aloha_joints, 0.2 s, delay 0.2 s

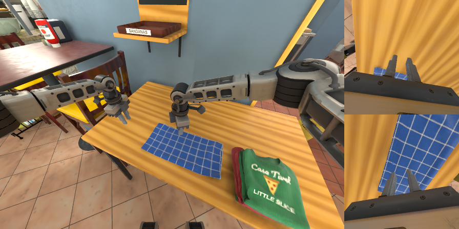R joints 90 14 -111 84 -89 70 -31, 459 -36 81, 2 -3 -100, -98 -20 -1, 28. L joints 76 41 -89 73 -90 77 104, 524 237 80, -3 -13 -99, 96 -29 1, 24. Torso joints 445. Base. Head 0 45. Camera 121 0 521, 71 0 -71, 0 -100 0
[1.332, 0.713, -1.555, 1.277, -1.572, 1.337, 1.823, 0.22, 1.571, 0.245, -1.940, 1.469, -1.558, 1.223, -0.542, 0.25, 0.445, 0.000, 0.000, 0.000, -0.001, 0.786]

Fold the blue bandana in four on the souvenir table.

[1.345, 0.665, -1.562, 1.291, -1.621, 1.312, 1.639, 0.26, 1.601, 0.218, -1.962, 1.616, -1.655, 1.200, -0.501, 0.24, 0.445, 0.000, 0.000, 0.000, -0.001, 0.786]
